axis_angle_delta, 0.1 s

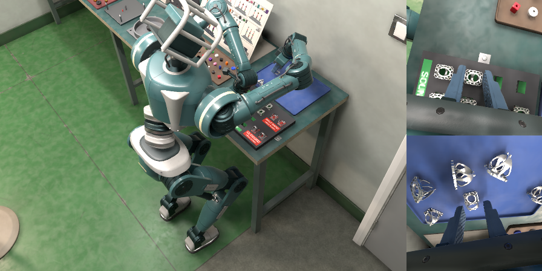R 541 -5 32, -10 40 -91, -97 -23 1, 30. L 261 -14 49, 0 51 -86, 100 0 0, 28. Base. Camera -522 -972 1343, 34 52 -78, 79 -61 -7

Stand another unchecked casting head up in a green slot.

right position: 0.0 0.0 -0.8; rotation: -0.19 -0.77 -0.61 0.1; gripper: 3.0
left position: 0.0 0.0 -0.9; rotation: 0.09 -0.30 -0.95 0.1; gripper: 2.3
base: 0.0 0.0 0.0
